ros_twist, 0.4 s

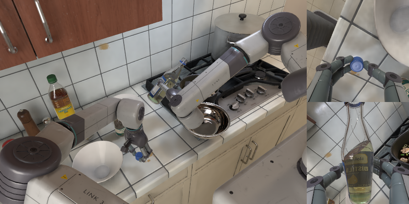R 644 -117 1124, 96 -25 -10, -25 -73 -64, 57, tips 0 -36 145, 12 38 147, -12 38 147. L 498 126 973, -1 0 -100, 90 44 -1, 21, tips 0 19 144, 12 -18 146, -12 -20 146. Camera -12 345 1724, 65 -38 -66, -54 -84 -5

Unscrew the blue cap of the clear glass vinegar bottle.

right_twist: {linear: {x: 0.061, y: -0.082, z: -0.016}, angular: {x: 0.50, y: -0.18, z: -0.09}}
right_gripper: {position: 0.042}
right_thumb: {thumb_x: 0.000, thumb_y: 0.000, thumb_z: 0.000}
right_index: {index_x: 0.000, index_y: 0.000, index_z: 0.000}
right_middle: {middle_x: 0.000, middle_y: 0.000, middle_z: 0.000}
left_twist: {linear: {x: -0.001, y: -0.006, z: -0.085}, angular: {x: 0.01, y: 0.00, z: -0.10}}
left_gripper: {position: 0.006}
left_thumb: {thumb_x: 0.000, thumb_y: 0.000, thumb_z: 0.000}
left_index: {index_x: 0.000, index_y: 0.000, index_z: 0.000}
left_middle: {middle_x: 0.000, middle_y: 0.000, middle_z: 0.000}
